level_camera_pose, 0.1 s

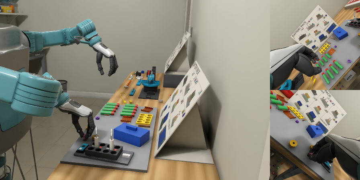R -173 407 801, 12 99 -2, 98 -12 -14, 3, tips 15 36 125, 24 54 127, 6 55 126. L -128 242 1097, 0 100 0, -96 0 29, 23, tips 15 -28 124, 24 -66 126, 6 -66 125. Camera 442, 1 28 96, 100 -2 0
R457602450512599498598488486003t500500500i500500500m500500500 L468561524500600500404500529023t500500500i500500500m500500500

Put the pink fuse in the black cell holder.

R457602450512599498598488486000t502518493i498494496m499495496 Lm500501500
